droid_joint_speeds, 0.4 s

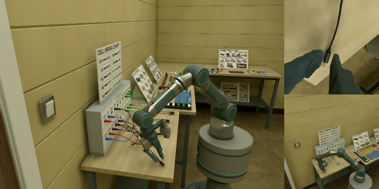R joints -54 42 79 7 81 -83, 334 466 45, -31 -22 -92, -65 -66 38, 19. Torso joints 28. Base. Camera 125 1365 716, 30 -89 -34, -95 -32 0

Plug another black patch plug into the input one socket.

[0.00, 0.01, 0.15, 0.00, -0.16, -0.02, 0.79, 0.000, 0.000, 0.000, 0.000]
